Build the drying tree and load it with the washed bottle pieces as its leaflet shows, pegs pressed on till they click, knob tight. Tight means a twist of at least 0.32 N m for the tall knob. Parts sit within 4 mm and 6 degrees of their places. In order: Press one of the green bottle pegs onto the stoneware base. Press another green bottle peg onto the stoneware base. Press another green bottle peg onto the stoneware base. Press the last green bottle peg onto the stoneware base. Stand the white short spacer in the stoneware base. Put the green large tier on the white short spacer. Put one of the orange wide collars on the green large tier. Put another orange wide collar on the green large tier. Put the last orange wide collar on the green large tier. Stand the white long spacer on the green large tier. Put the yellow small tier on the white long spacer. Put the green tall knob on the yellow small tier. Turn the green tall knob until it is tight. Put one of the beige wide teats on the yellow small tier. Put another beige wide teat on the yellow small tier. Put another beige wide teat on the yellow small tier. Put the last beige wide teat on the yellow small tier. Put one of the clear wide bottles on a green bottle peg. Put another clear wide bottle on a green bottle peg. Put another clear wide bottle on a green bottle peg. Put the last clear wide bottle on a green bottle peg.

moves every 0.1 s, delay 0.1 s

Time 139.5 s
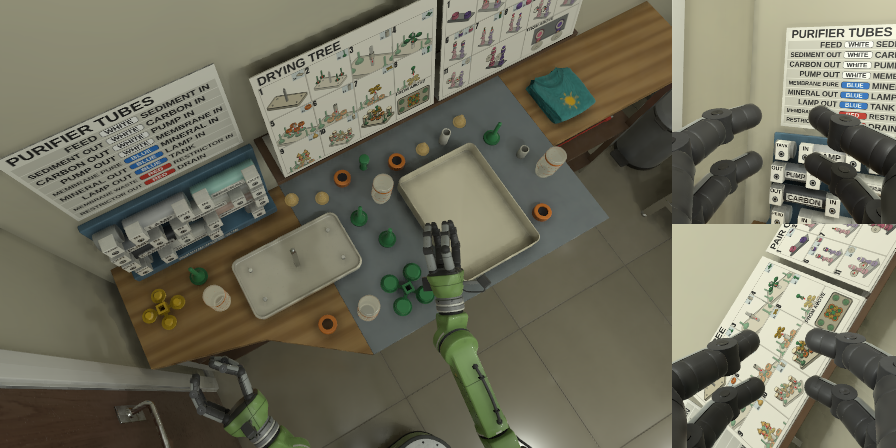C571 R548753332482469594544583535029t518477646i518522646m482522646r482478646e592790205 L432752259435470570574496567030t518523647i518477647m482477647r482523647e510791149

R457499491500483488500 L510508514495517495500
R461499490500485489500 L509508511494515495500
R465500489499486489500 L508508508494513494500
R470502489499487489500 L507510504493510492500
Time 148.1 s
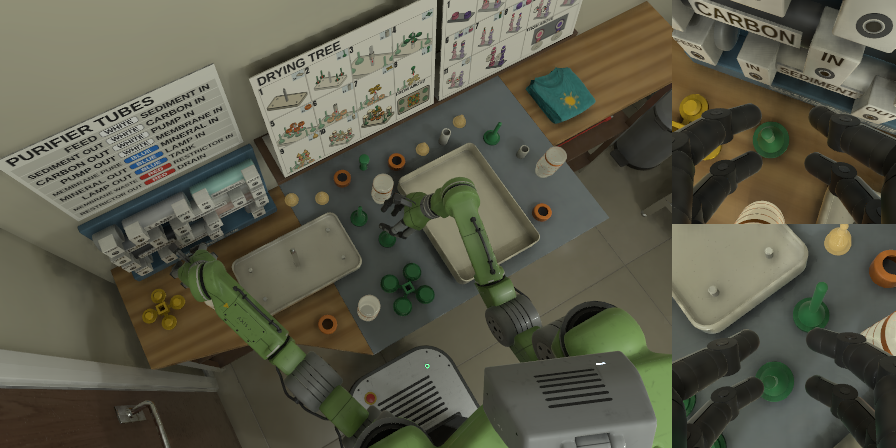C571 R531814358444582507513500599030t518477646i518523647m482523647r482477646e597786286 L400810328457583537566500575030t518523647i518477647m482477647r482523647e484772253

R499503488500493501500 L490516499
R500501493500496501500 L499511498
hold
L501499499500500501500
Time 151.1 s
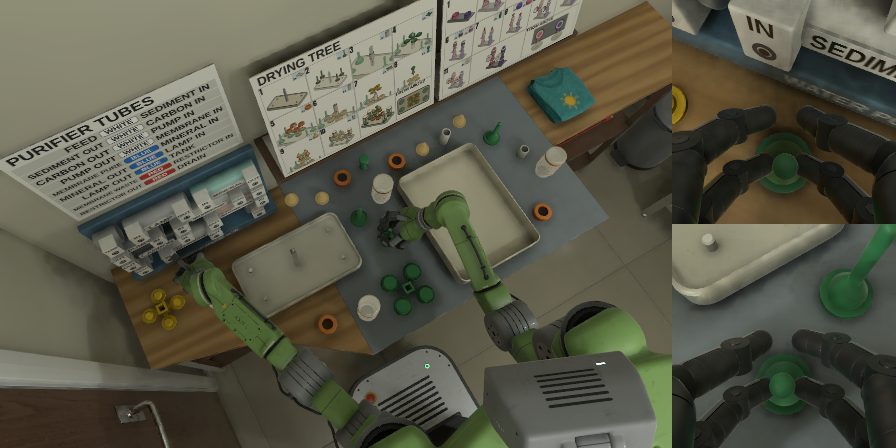C571 R531835355443582502504500600012t518486646i518514646m482514646r482486646e598793284 L394835329456582536564500577012t518515646i518487646m482486646r482514646e480780255

R501499499t500515493i500478490m500478490r500522490 Lt500486494i500520491m500521491r500479491
Rt500501500i500501500m500499500r500501500 Lt500498500i500501500m500501500r500499500
Ri500506503r500500501 Lt500499500i500501500m500504499r500495499
Rt500496502 Lt500492496i500512494m500518492r500482491
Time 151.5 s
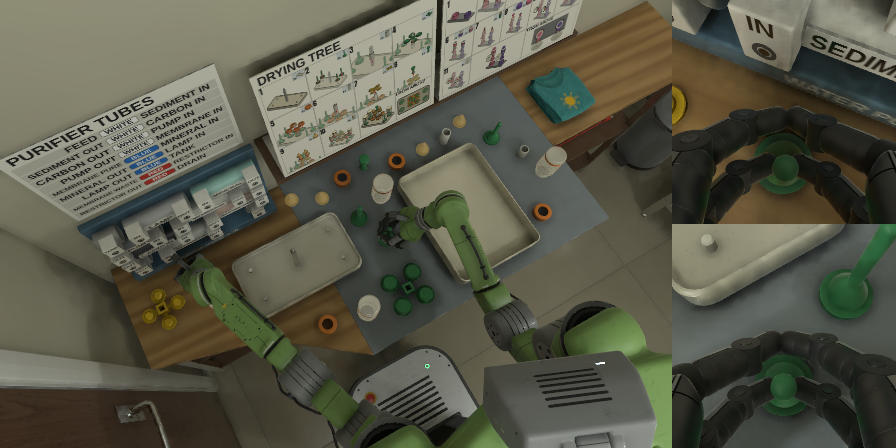C571 R531835355443582502504500600000t518492645i518505644m482511646r482488646e598793284 L394835329456582536564500577000t518508644i518495643m482488645r482512646e480780255

Lt500484491i500523486m500528485r500472484
Rr500502500 Lt500488494i500517491m500523488r500477488
Lt500490495i500515492m500521489r500479489
R501495500m500498500r500503500 L502494499t500492496i500512494m500519491r500481491
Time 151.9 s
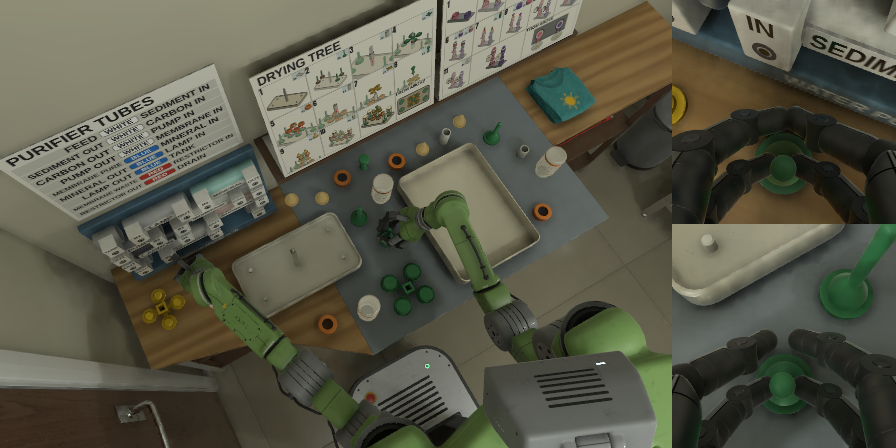C571 R531835355443582502504500600006t518489647i518511647m482512647r482487647e598793284 L394835329456582536564500577000t518507644i518496643m482489645r482511645e480780255

R501483500r500503499 L504483500500501500500i500511495m500517492r500482492
R497474499500503500500 L511472501500505500500t500493497r500483492
R487471494500509500500m500497499 L523468502500512500500i500510495m500516492
R476475488500516500500 L536469503500520500500t500494497m500515493r500484493
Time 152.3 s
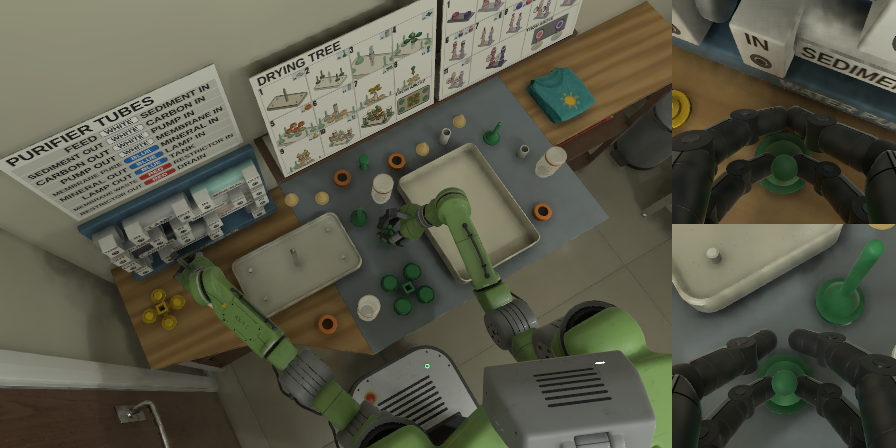C571 R530829356443582503505500600007t518488647i518511647m482513648r482488647e598791284 L396829329457582538566500575000t518507644i518496643m482489645r482511645e481778254

R466480482500523500500 L548470504500527500500t500494497i500508496m500514493r500485493
R459483479500529500500m500497498 L555469505500531500500t500495498m500514494r500486494
R455483478500532500500 L558469506500533499500
R455484480500532500500m500497498 L555478507499532499500i500507496m500513494
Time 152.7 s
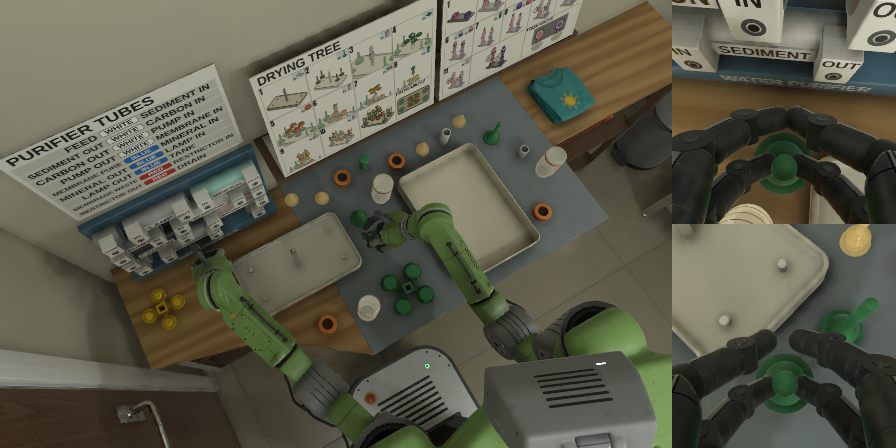C571 R517821350447582520535500594007t518488647i518511647m482512647r482488647e597789279 L414817331471582550587501549000t518507644i518496643m482489645r482511645e488778248

R460490482500529501500m500496499 L546502507499527499500i500507496r500487494
R469500485501523501500r500503498 L533522506500520499500t500496498i500506497m500512495
R482512490501514501500 L519530503500512499500r500488495
R493517494500507501500 L508524500
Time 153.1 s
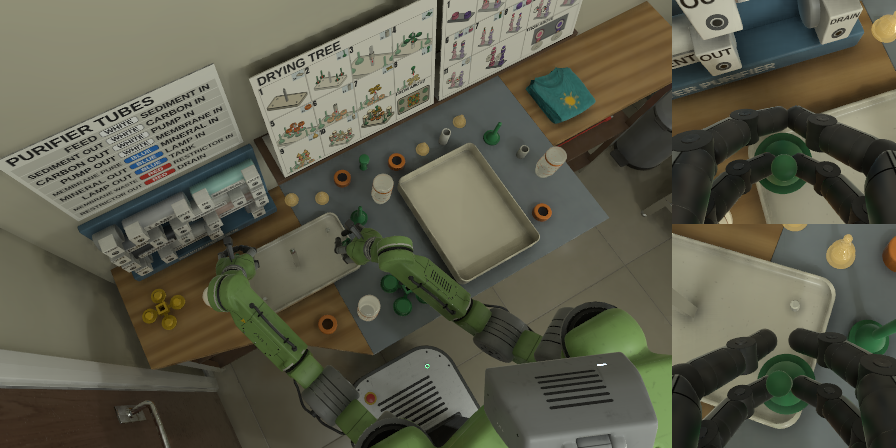C571 R501817343459582539569500572007t518488647i518511647m482512647r482488647e589787278 L433816334491582557599501514000t518508644i518496643m482489645r482511645e493778246

R500511497r500504499 L502512499r500487494
R502503498 Lt500495497i500507497m500513494
Rm500496498
Lt500494497i500508496m500514493r500486493
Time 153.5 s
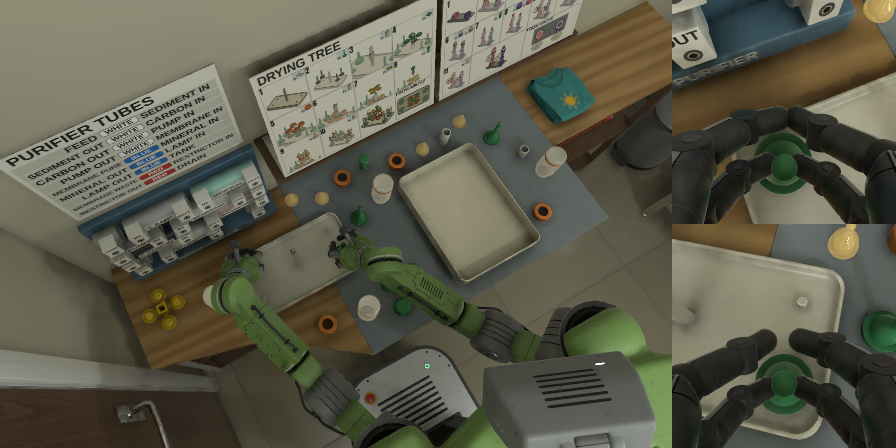C571 R499822342461582542573500568007t518488647i518511647m482512647r482488647e588788277 L434822334494582557599501510000t518508644i518496643m482489645r482511645e493780245

Lt500493497i500510495m500517492r500483492
Lt500492496i500511494r500482491
Lt500491496i500513494m500519491r500481491
R500502499t500505500i500495500m500499500r500501500 L502502499t500487493i500518489m500525486r500475486
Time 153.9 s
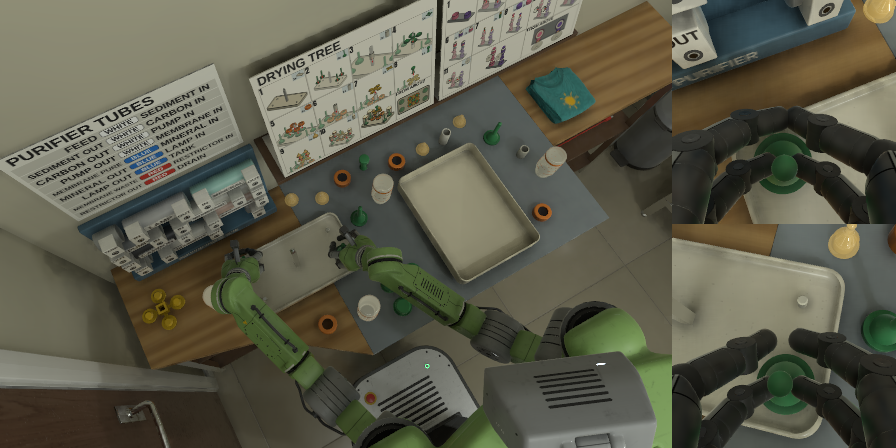C571 R499822342461582542573500568007t518488647i518511647m482512646r482488647e588788277 L434822334494582557599501510000t518507644i518496643m482489645r482511645e493780245

R499507497m500501500 L502506497t500480488i500528481m500535478r500465478
R499512496t500505500i500495500 L501510497t500479487i500529480m500536477r500464476
R500513497t500502499i500496498m500495498r500506498 L500511497t500479487m500536477
R501513499t500511494i500484491m500481492r500519491 L501511498i500528480
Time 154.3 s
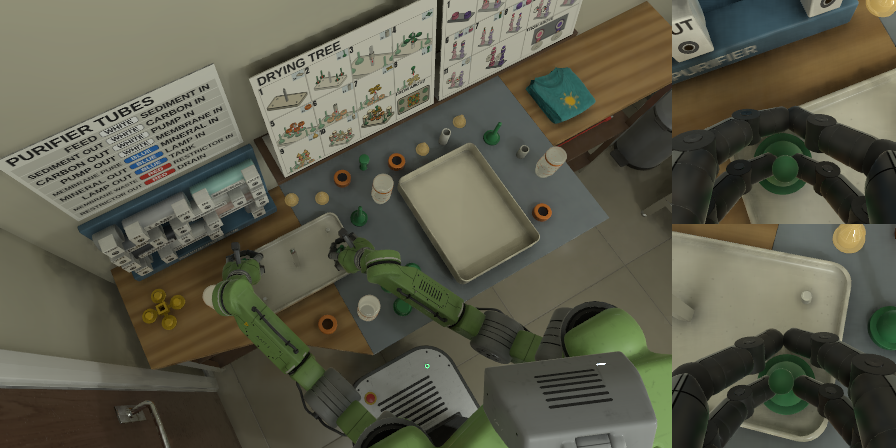C571 R498825341461582542573500568000t518493647i518507647m482513647r482488647e588789277 L434825333494582557599501510000t518507644i518497642m482490645r482511645e494781245

R502513500t500520488i500471481m500468482r500532482 L501511498
R502512500t500526483i500464473m500460473r500539473 L501511498
R501512500t500525483r500539473 L500512498
R500512499 L500510499
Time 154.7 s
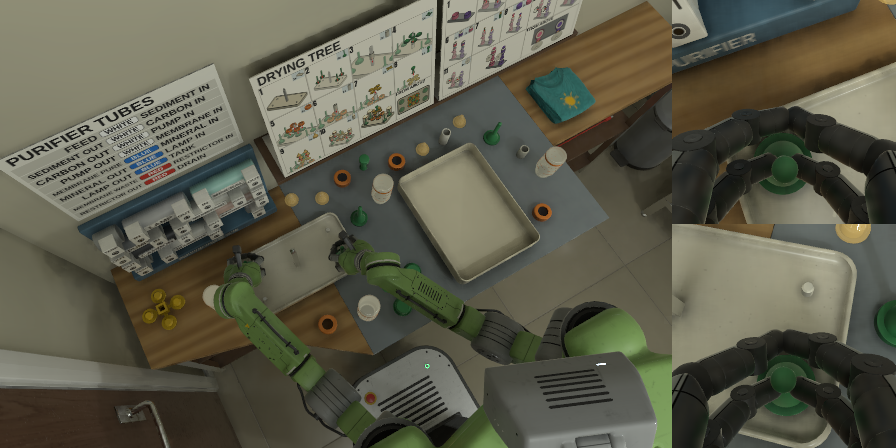C571 R498829341461582542573500568000t518495645i518505645m482511646r482491646e589790277 L434830333494582557599501510000t518507644i518497642m482490645r482510645e494783244

L500510499m500535477
hold
hold
L501509499
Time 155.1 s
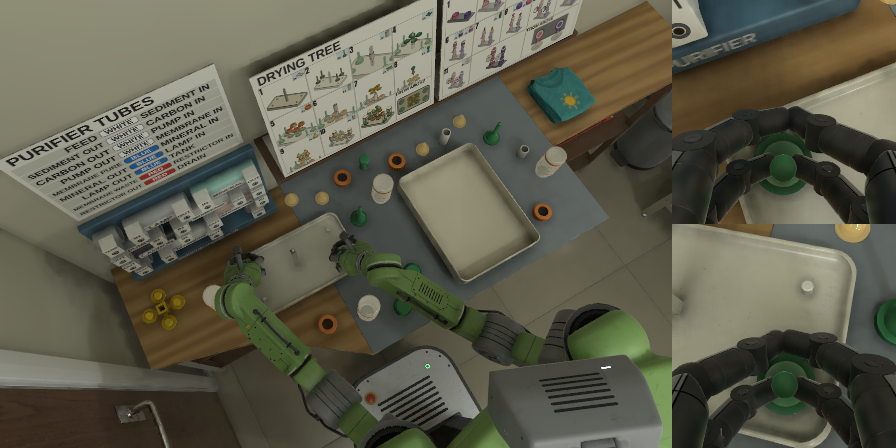C571 R499830341460582542573500568000t518496645i518505645m482511646r482491646e589791277 L434830333493581558599501510000t518507644i518497642m482489645r482510644e494784245

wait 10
Rt500524484m500461474r500538474
Rt500518489i500472481m500468481r500530481 Lt500485491i500521486m500529483r500472483
Rt500500497i500494495m500488494r500510494 Lt500500498i500502498m500510495r500491495
Rt500485501i500514501m500508500r500490500 Lt500513502i500484503m500492501r500509501
Rt500483502i500519502m500512501r500486501 Lt500515503i500480504m500488502r500513502
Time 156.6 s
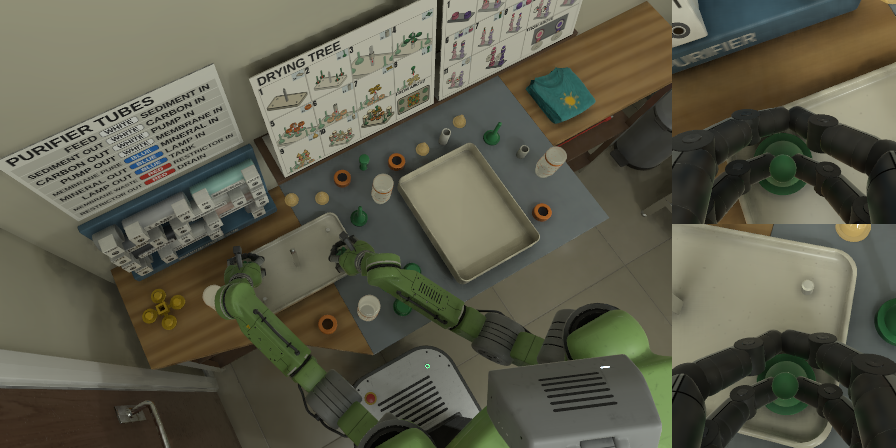C571 R499830341461582542573500568000t518493644i518505644m482512645r482490645e589791277 L434830333493582558599501510000t518509643i518496642m482489644r482511644e494784245

Ri500517503m500513502r500484502 Lm500487502r500514503
Rm500510502r500491502 Li500491502m500490502r500508502
R501499499m500505501r500498501 Lm500497501r500502501
Rm500499500 Lm500501500r500499500
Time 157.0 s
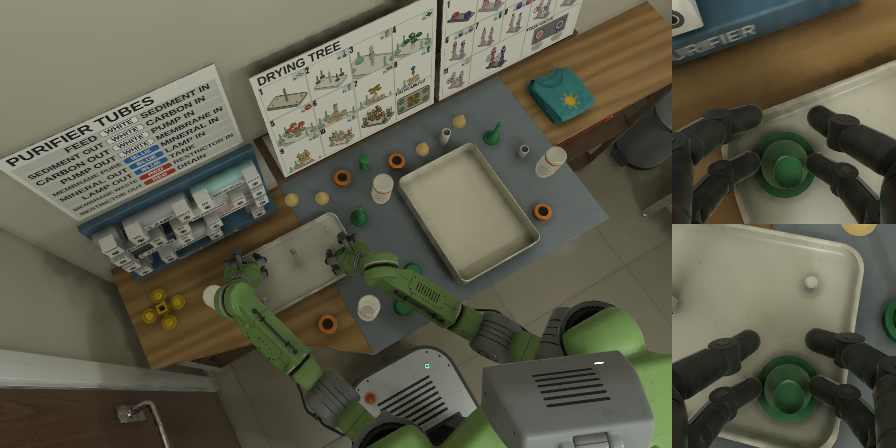C571 R498833341461582541573500568029t518477647i518522646m482526647r482475647e589791277 L434833333494582557599500510029t518523646i518478646m482475647r482524647e494784244

hold
Rm500497500
hold
Rm500499500
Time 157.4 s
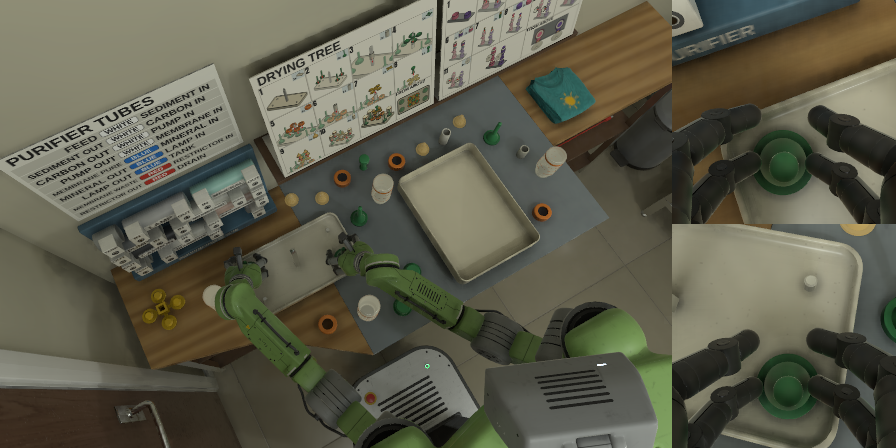C571 R498832341461582542573500568030t518477647i518523646m482524647r482477647e589791277 L434832333494582557599501510030t518523647i518477646m482476647r482523647e494784244

R501499499
R501488499 L501492499
R501474500 L501483499
R500457500 L502474500
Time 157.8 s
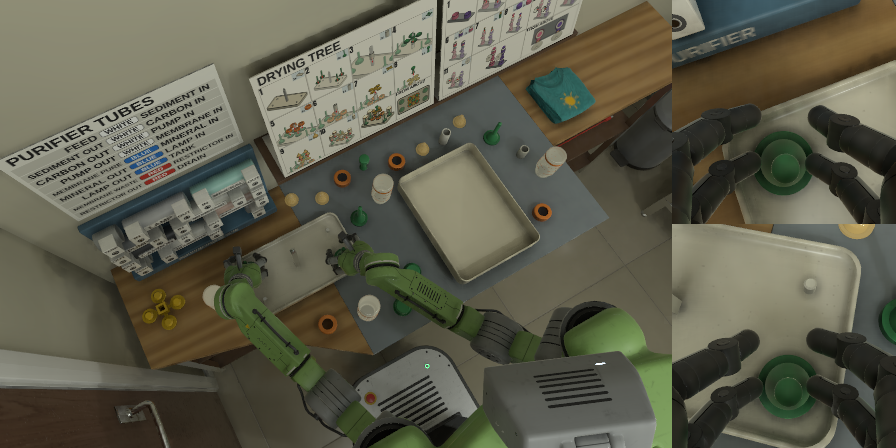C571 R498830341461582542573500568030t518477647i518523646m482523647r482477647e589791277 L434831333494582557599501510030t518523647i518477646m482476647r482523647e494784244

R501448499 L502468500
R502447500 L502462500
R505455502e491489507 L502459500
R515469511500502499500e497496507 L502457501e494487506
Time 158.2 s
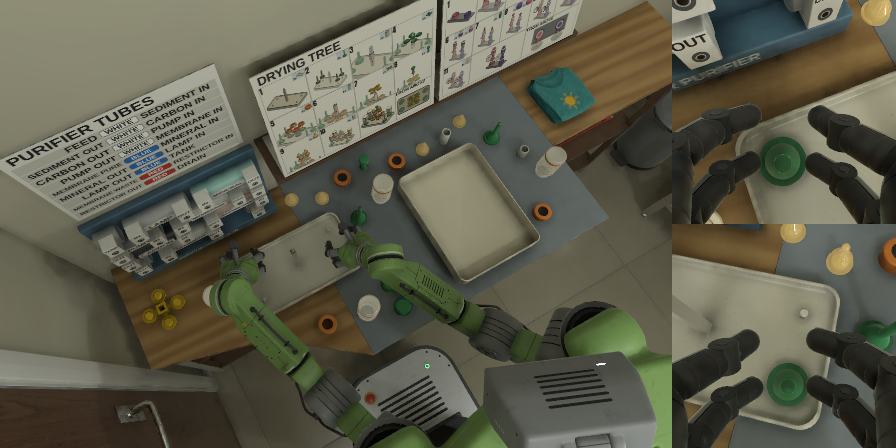C571 R498810341461582542573501568030t518477647i518523646m482523647r482477647e586785278 L434817333493582557599501510030t518523647i518477646m482476647r482523647e494779245

R526485521500503499500 L503459503500501499500e493490508
R540496531500505500500e505499504 L509464508e495491509
R549499537500506500500 L517472514500501500500
R554502540500506500500 L525483518500502500500
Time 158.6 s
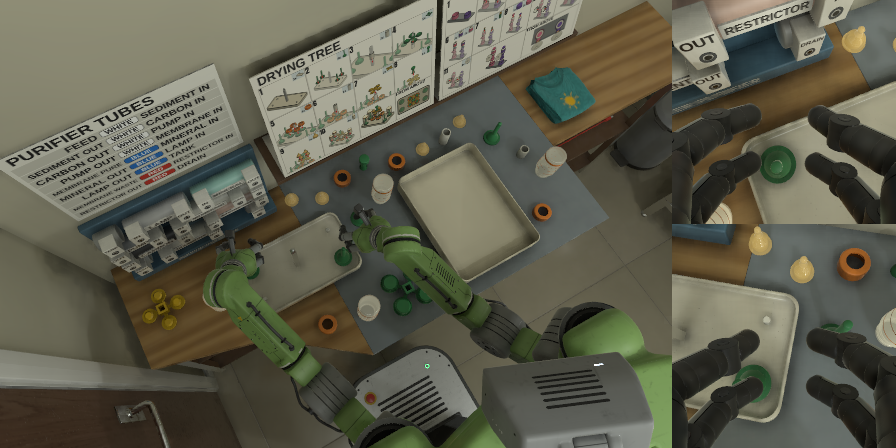C571 R513804353464582544577500564030t518477647i518523646m482523647r482477647e590784281 L437801336494582557600500509030t518523647i518477646m482477647r482523647e492774248

R554503541500507500500 L530492521
R551502542501507500500 L532499525500502500500
R549501543501507500500 L532502528
R550501544500507499500 L533503529500502500500
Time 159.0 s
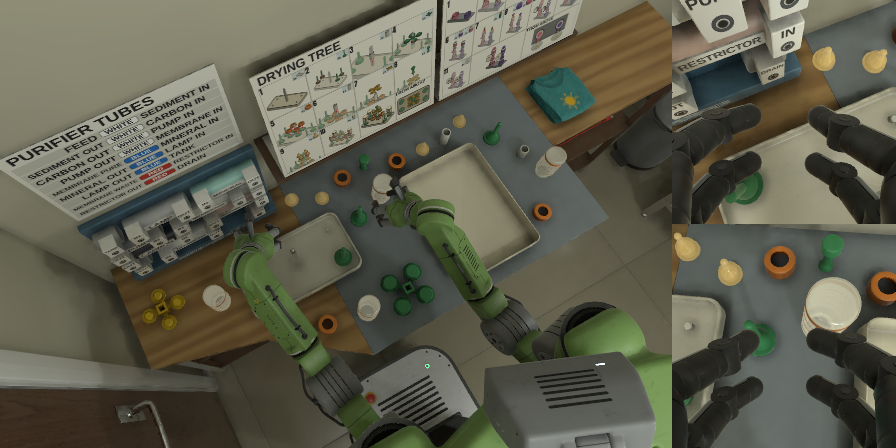C571 R534805371467582547583501556030t518477647i518523646m482523647r482477647e595785283 L450799346496582557600500507030t518523647i518477646m482477647r482523647e496773252

R551500544500507499500 L535503528500502500500
R550500544501506500500 L537504525500502500500
R549500542501506500500 L539505522500502500500
R549500540501507500500 L540505520501502500500
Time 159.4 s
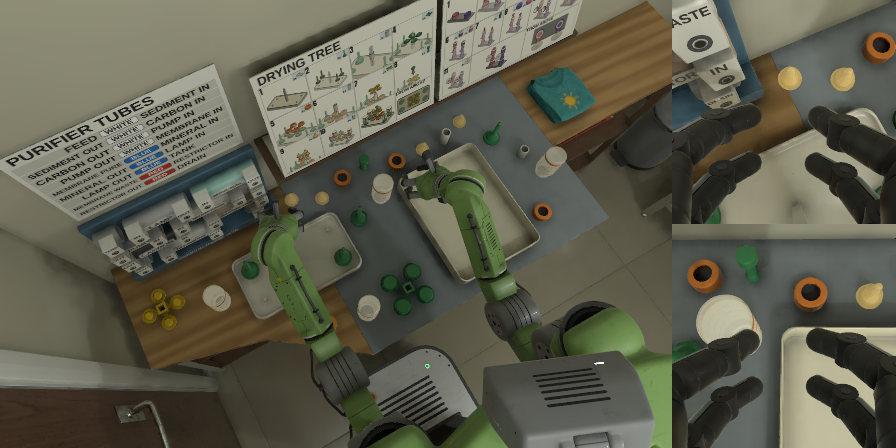C571 R552805387471582549587501550030t518477647i518523646m482523647r482477647e597784289 L463801356497582557600500505030t518523647i518477646m482477647r482523647e499773256

R550499540501507499500 L540504519501502500500
R549500541501507499500 L541505517501502500500
R547501541501507500500 L542505515500502500500
R548501541501507500500 L544505514500502500500
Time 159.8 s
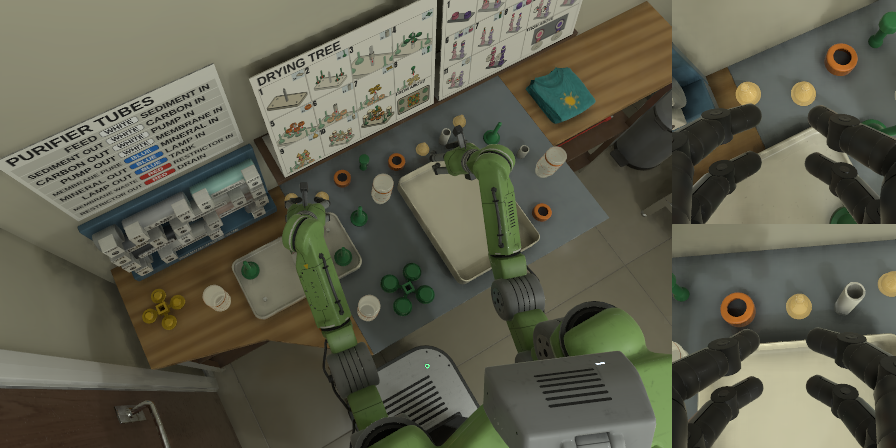C571 R572806404476582552591501542030t518477647i518523646m482523647r482477647e600781299 L479803364498582557600501502030t518523647i518477646m482477647r482523647e504774258

R549501540501507499500 L545503513500502500500
R549502541501507499500 L545503512500502499500
R549503542501507500500 L544504511500502499500
R548502542501507500500 L540506509501502500500
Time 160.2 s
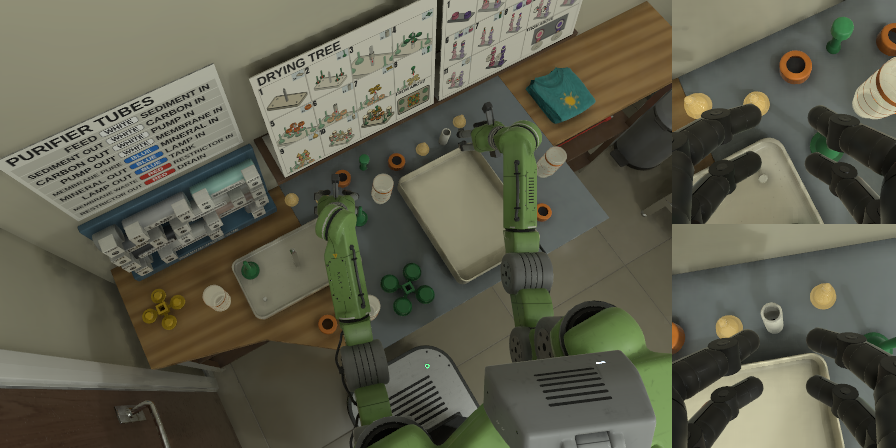C571 R593807421481582553594501533030t518477647i518523646m482523647r482477647e605777312 L498805370500582557600500499030t518523647i518477646m482477647r482523647e511774261

R547501541501507499500 L536507507501502500500
R543503536501506499500 L528512505
R536506529501505499500 L520517504
R524513519501504499500 L511519502500501500500
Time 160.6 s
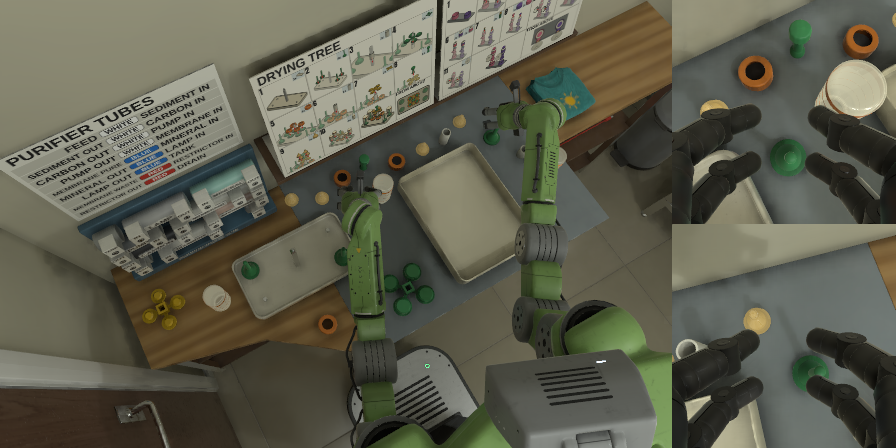C571 R612809438485582554597501525030t518477647i518523646m482523647r482477647e612770326 L512809373501582557600501498030t518523647i518477646m482477647r482523647e516775262

R512518510 L505515500
R503515503 L502508498
L500503497
R498499498
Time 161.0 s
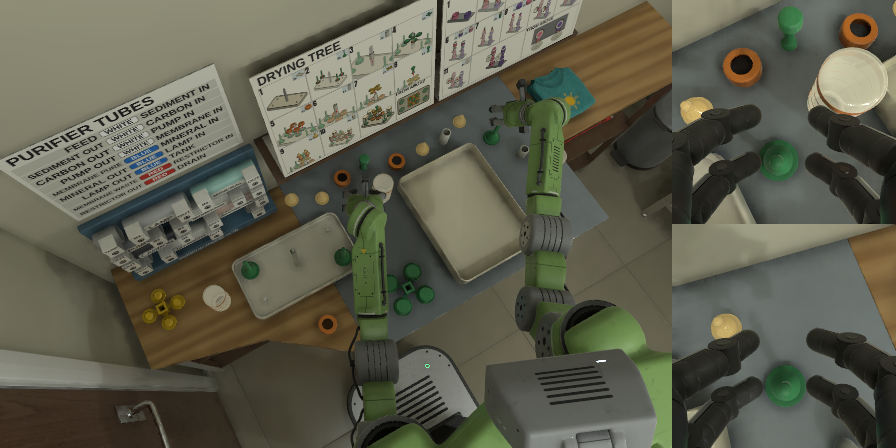C571 R618815442487582555597500523030t518477647i518523646m482523647r482477647e615769331 L514815374501582557600501497030t518523647i518477646m482477647r482523647e517778262

hold
hold
hold
hold
R498498498 L498499499
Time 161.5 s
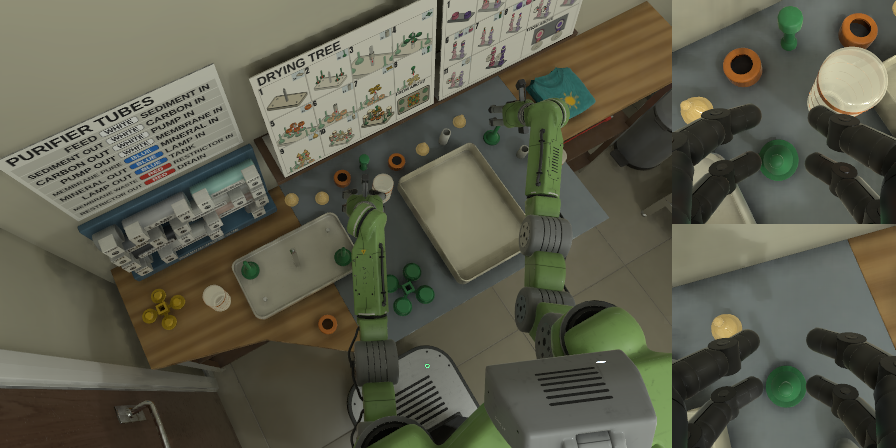C571 R618815442487582556597500523030t518477647i518523646m482523647r482477647e615769331 L514815374501582557600501497030t518523647i518477646m482477647r482523647e517778262

L498499498
R498498498
hold
hold
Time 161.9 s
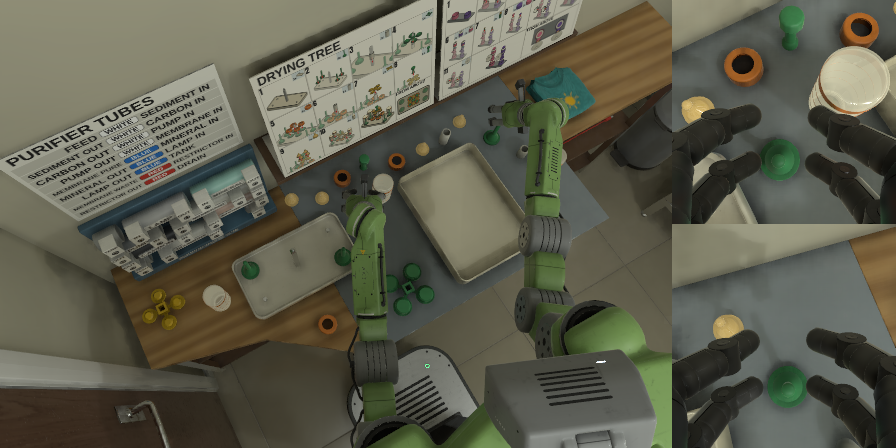C571 R617815442487582556597500523030t518477647i518523646m482523647r482477647e615769331 L514815374501582557600501497030t518523647i518477646m482477647r482523647e517778262

R501511498 L499511499
R502524497 L498523500500500499500
R503536497 L497536499
R502538497 L497540499
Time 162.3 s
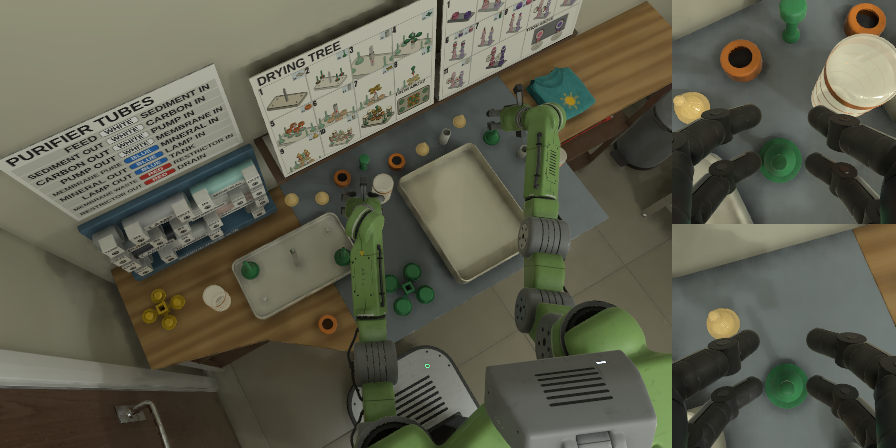C571 R618821442487582556597500523030t518477647i518523646m482523647r482477647e615771330 L513821374502582557600500497030t518523647i518477646m482477647r482523647e517779262

R502533497 L498537498
R501522497 L498526499
R501510498 L499512499
L499504498
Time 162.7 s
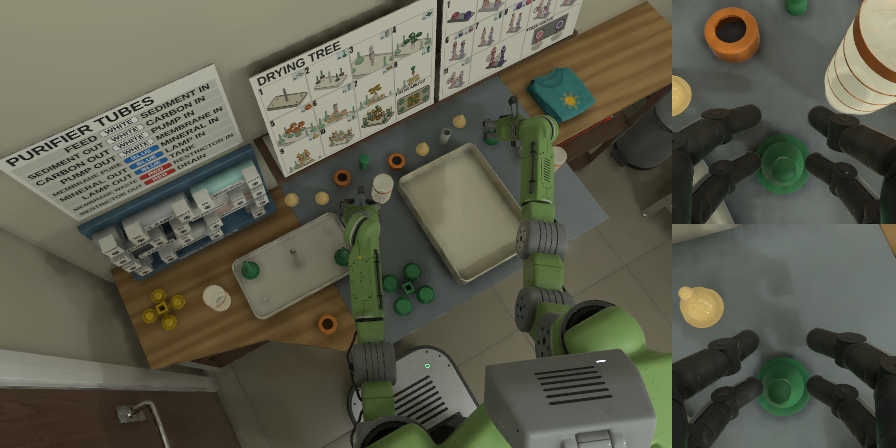C571 R619834442487582555597500523030t518477647i518523646m482523647r482477647e616776330 L513835374502582557600500497030t518523647i518477646m482477647r482523647e516784261

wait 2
L500499499
hold
Rt500506500i500495500m500494500r500506500 Lt500495500i500505500m500506500r500494500
R500500498t500512500i500489500m500488500r500512500 Lt500489500i500511500m500511500r500488500
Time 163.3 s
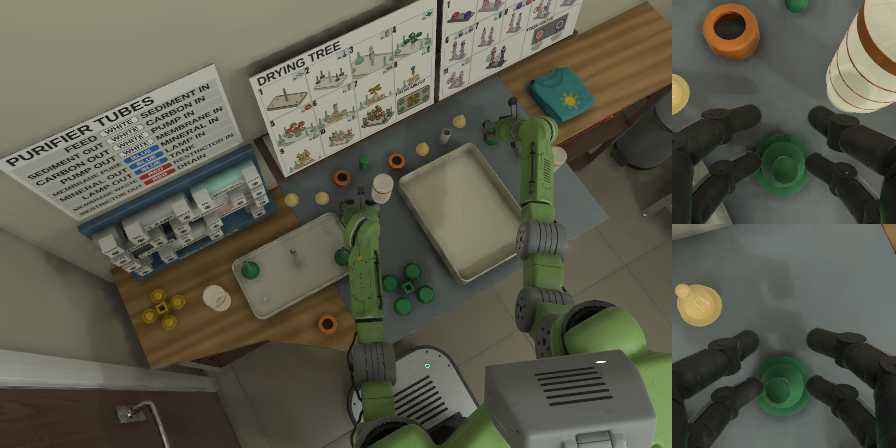C571 R619834442487582556597500523028t518478647i518522647m482522647r482478647e616776330 L513835374502582557600500497028t518522647i518478646m482478647r482522647e516785261

R500500497t500504498i500494498m500493498r500507498 Lt500496499i500505499m500506499r500494499
R500501497t500514494i500480492m500480491r500520491 Lt500487495i500519492m500519492r500481492
Rt500503500i500497500m500497500r500503500 Lt500496500i500503500m500504500r500496500
Rt500505499i500493498m500491497r500509497 Lt500496499i500506499m500507498r500492498
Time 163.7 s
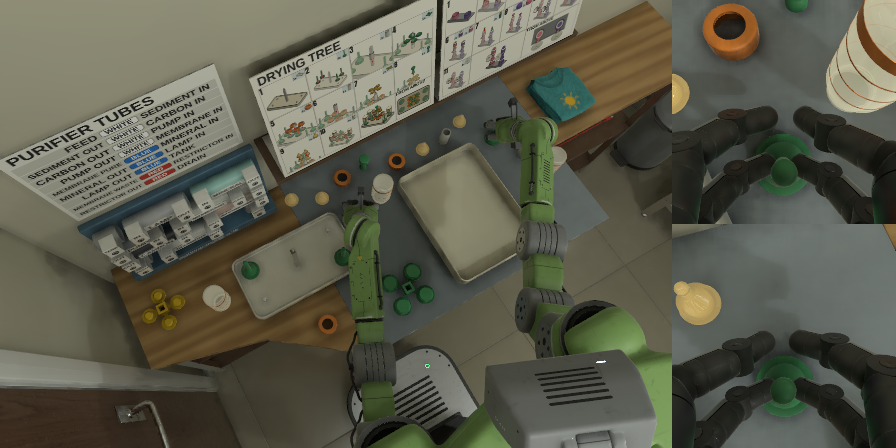C571 R619835441487582556597500523001t518491643i518507643m482512644r482488644e616776330 L513835374502582557600500497002t518510644i518492643m482488644r482512645e516785261

Rt500511494i500484491m500477488r500523488 Lt500490495i500516492m500522489r500477489
Rt500521487i500471480m500465477r500535477 Lt500480487i500530480m500534478r500465477
Rt500517490i500476485m500468480r500532480 Lt500484490i500523485m500531481r500469480
Rt500516491 Lt500486492i500519488m500529483r500471482
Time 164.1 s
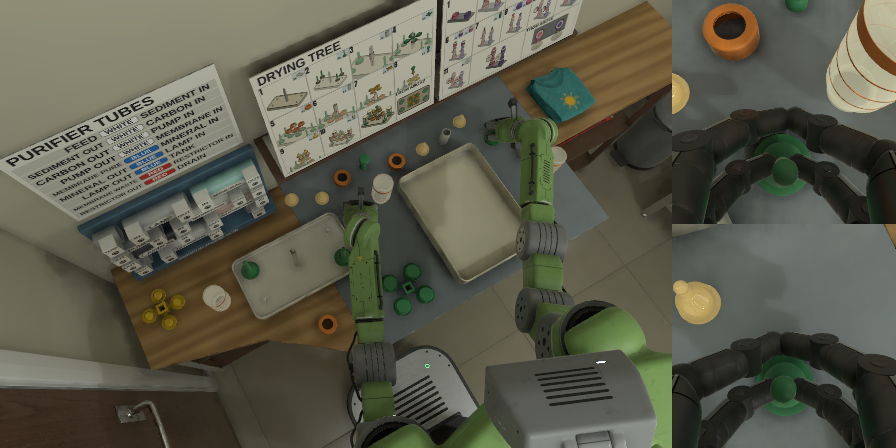C571 R619835441487582556597500523000t518494643i518504641m482510644r482490644e616776330 L513835374502582557600500497000t518506643i518497641m482489645r482510645e516785261

Rm500468480r500532480 Lt500486492i500520487m500530482r500470482
Lt500485491i500522486m500531481r500469480
hold
Ri500478486m500468481r500531481
Rm500469481
Lt500484491m500532481
Rt500516491
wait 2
R499489498 L500491498
R498477498 L500481498t500485491m500531481
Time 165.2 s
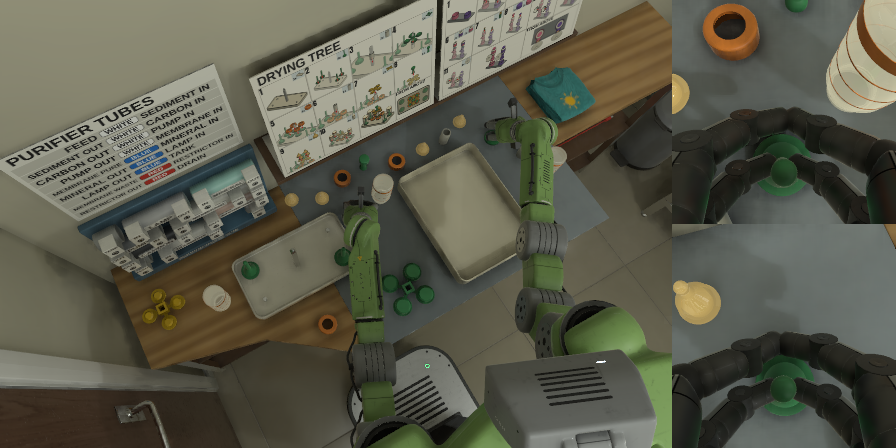C571 R619835441487582556597500523000t518493643i518503641m482510644r482490644e616776330 L513835374502582557600500497000t518506643i518496641m482489645r482510645e516785261

R494464493 L498469498
R487458485500498501500 L496461496
R478465473500497501500 L494454494500501500500t500484491m500532481
R470479461500496500500i500479487e494502486 L493451491e497493504
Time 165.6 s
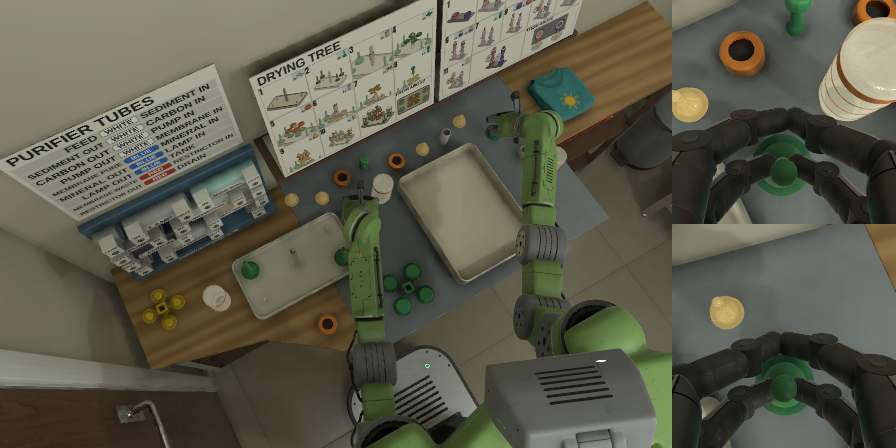C571 R615821438486582556597500524000t518493643i518503641m482510644r482490644e614775327 L512822374502582558600500497000t518506643i518497641m482489645r482510645e516781261

R463492452499495500500 L488451487500501500500
R459495449500495500500r500531482 L483453483500502500500
R457497448500494500500 L477459477499503500500
R457496449500494500500 L473464472499503500500t500485491m500531481
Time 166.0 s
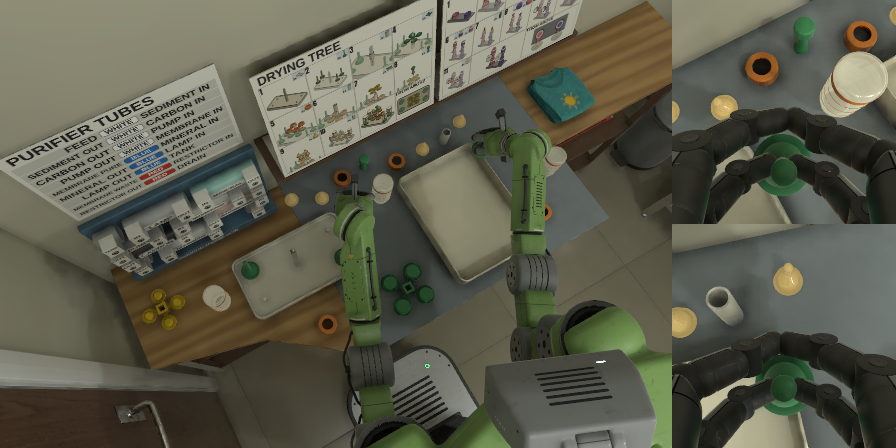C571 R600817419483582555595500530000t518494643i518503641m482510644r482490644e609779311 L506803368503582558600500494000t518506643i518497641m482489645r482510645e514777260

R457498449499494500500t500515491m500470482r500530482 L468471468499504500500
R458499449499494500500 L465475466500504500500
R456498451499494501500 L464479463500504500500t500484491m500532481
R455498454499494501500 L464483461499504500500
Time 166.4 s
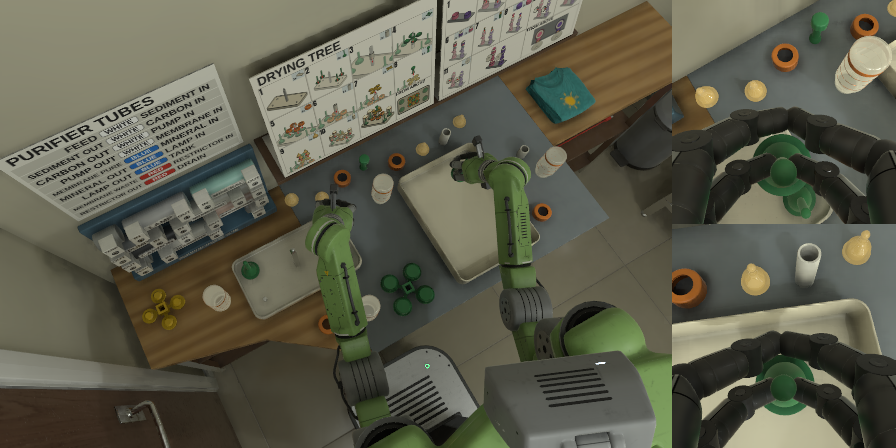C571 R583816399479582554593499537000t518493643i518503641m482510644r482490644e604783292 L493791356506582558599500489000t518506643i518497641m482489645r482510645e510773254

R451498457499494501500m500469481 L462486462499505500500
R449499460499493500500r500531481 L461489465499505500500
R446500463499493500500 L459492466499504500500
R444501466499493500500 L458495465499504500500t500485491
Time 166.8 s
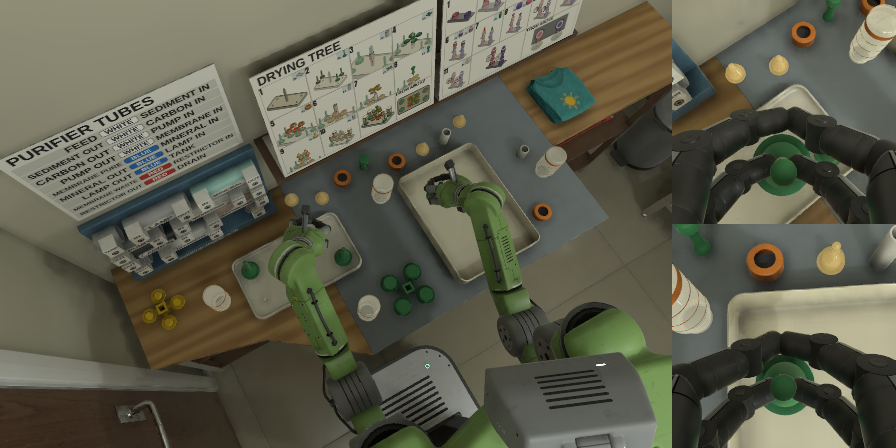C571 R563815382475582552589499545000t518493643i518503641m482510644r482490644e602784280 L478785341510582557599501483000t518506643i518497641m482489645r482510645e505773248

R442500470499493501500 L460500464500504500500m500531481r500469481
R440498474500493501500 L462504463500505500500
R439497478500493501500 L464511465500505500500t500484491m500532481r500469480
R439499482500493501500 L465519468499504500500
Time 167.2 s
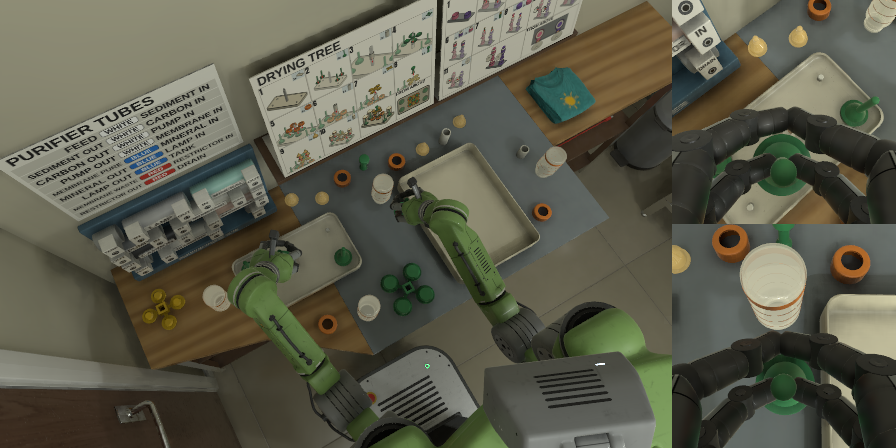C571 R538815370470582549585500553000t518493643i518503641m482510644r482490644e600784278 L462786326513582556597501477000t518506643i518497641m482489645r482510645e499774243

R439500488500493501500 L469528472499503500500
R438502492500492500500 L475536475499503500500
R438500492500492500500 L483543481
R439498490500493501500 L489547486500501500500t500485491m500531481r500469481
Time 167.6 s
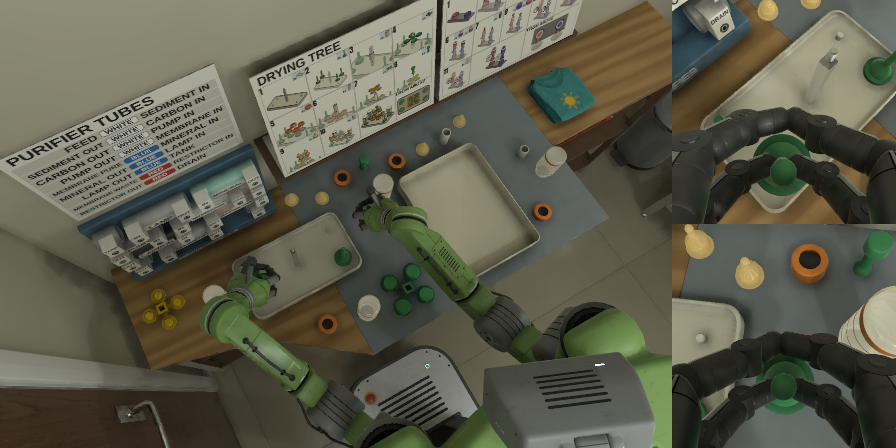C571 R513816366466582546579499561000t518493643i518503641m482510644r482490644e590782284 L450798315516582555596500472000t518506643i518496641m482489645r482510645e496777239

R444499490500494501500 L494546491
R451504494500495501500 L497542494500501501500
R465511496500496501500 L499533496t500484491m500532481r500469480
R481518497500497501500r500530482 L500524498
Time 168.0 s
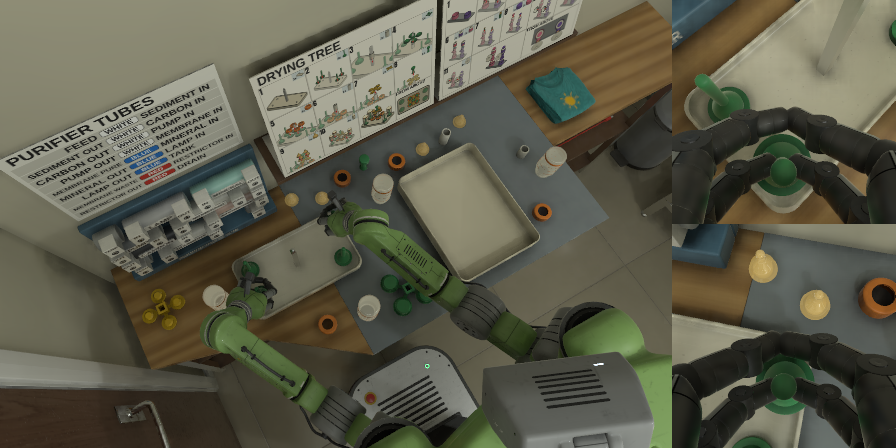C571 R490817363462582543574499567000t518493643i518503641m482510644r482490644e576779290 L447817312517582555596500470000t518506643i518497641m482489645r482510645e497785236

R494516498m500470482 L501513499
L502504499
hold
Lt500485491r500469481
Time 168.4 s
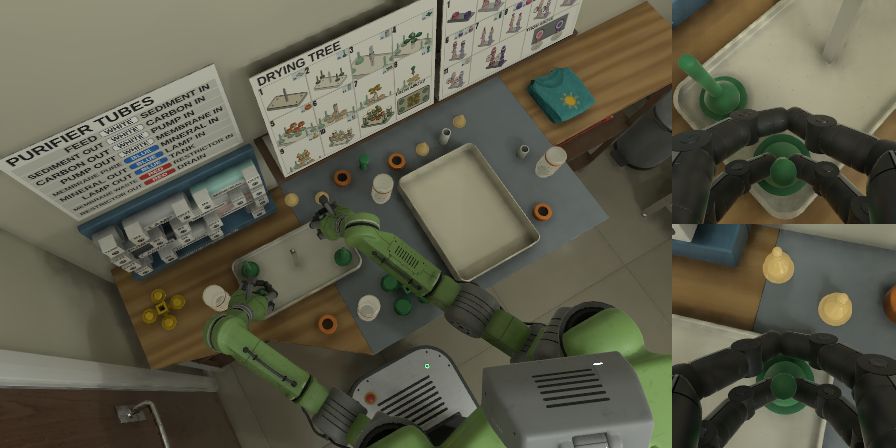C571 R486822362461582542573500568000t518493643i518503641m482510644r482490644e573780291 L446822312517582555596500470000t518506643i518497641m482489645r482510645e498788235

L501499500m500531481
hold
R502500500 Lt500484491m500532481r500469480
R503500500 L502499501
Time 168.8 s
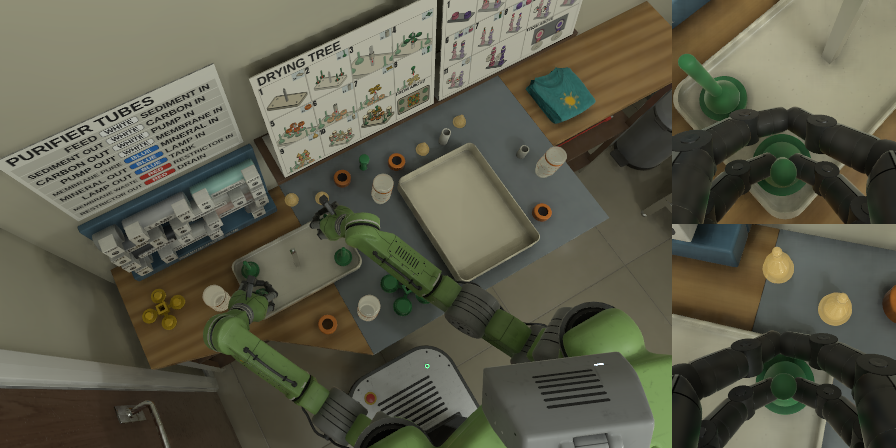C571 R486822362461582542573500568000t518493643i518503641m482510644r482490644e573780291 L446822312517582555596500471000t518506643i518497641m482489645r482510645e498788235

R504499500
R503499500
hold
Lr500469481
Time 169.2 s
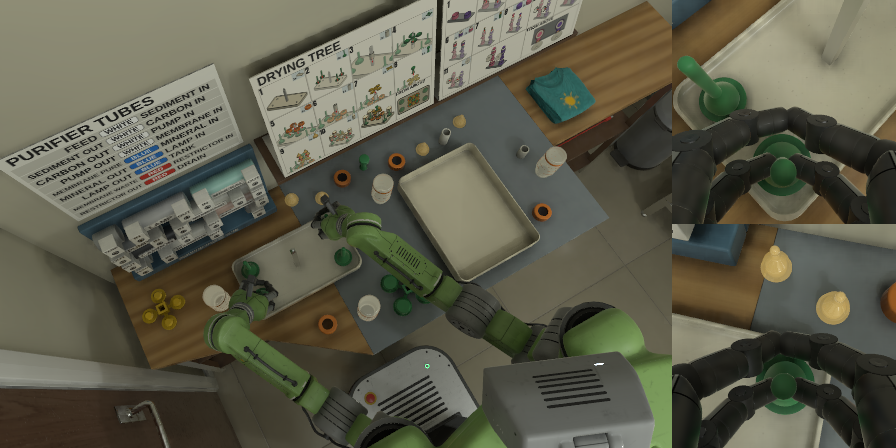C571 R487822362461582542573500568000t518493643i518503641m482510644r482490644e574780291 L446822312517582555596500471000t518506643i518497641m482489645r482510645e498788235

R501500500t500513493i500482489m500473484r500527484e500495501 L502500499t500487493i500519489m500528484r500472484
R502504499t500516491i500478486m500469481r500531481e501497500 L502504499t500484491i500522486m500532481r500469480
R503509498t500518489i500475483m500466478r500533478e502502499 L502509500t500482489i500525483m500534478r500466477e500500500
R503513498r500534478e501504499 L502512500m500535478e501504500
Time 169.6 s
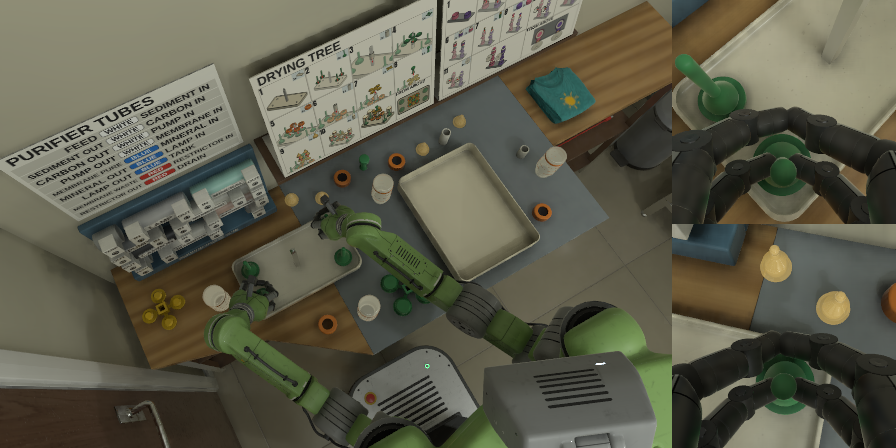C571 R487823362461582542573500568000t518494643i518503641m482510644r482490644e574779291 L447823312517582555596500471000t518506643i518497641m482489645r482510645e498788235

R501511499e500505500 L502511499i500526483m500535477e500501500
R501512499t500518489 L502511499
R501512499 L501511500
R501512499 L501511500
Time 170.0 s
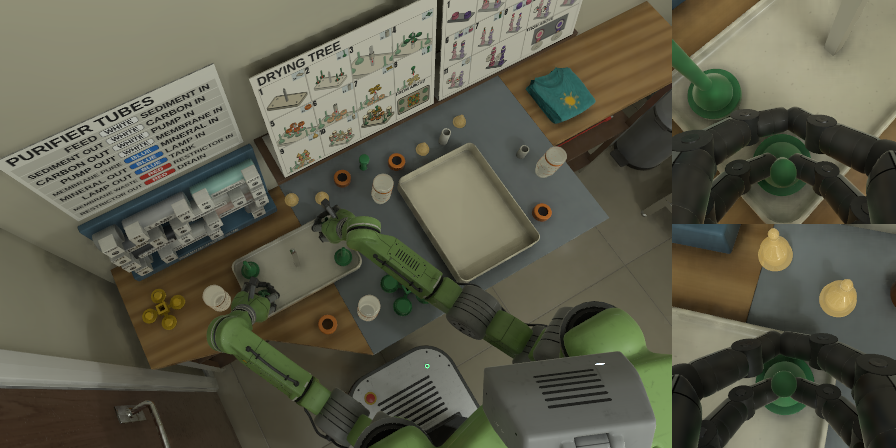C571 R487829362461582542573500568000t518494643i518503641m482510644r482490644e574781290 L447828312517582555596500470000t518506643i518497641m482489644r482510645e499789234

R501512499m500466478 L501511499
R501512500r500534478 L501509499
Lm500535478
hold
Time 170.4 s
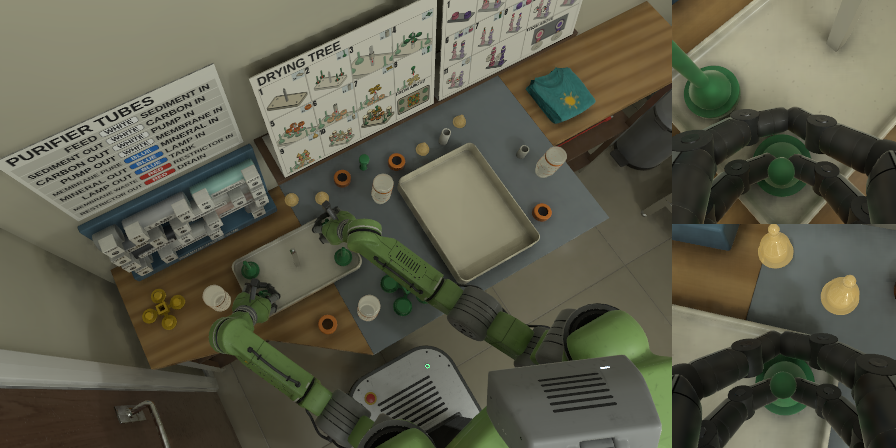C571 R488830362460581542573500568000t518494643i518503641m482510644r482490644e574782290 L447830312516581556596501470000t518506643i518497641m482489644r482509644e499790235

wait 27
Rm500467479r500533479 Li500525483m500535478
Rt500511494i500484491m500476487r500524487 Lt500489494i500516490m500526486r500476486
Rt500496501i500503501m500496498r500504498 Lt500504501i500497501m500506498r500496498
Rt500485503i500518505m500511502r500489502 Lt500515504i500482505m500490502r500511502
Rt500485504i500519505m500514503r500486503 Lt500515504i500481505m500488502r500514503
Rm500514503r500486503 Lm500488502r500514502
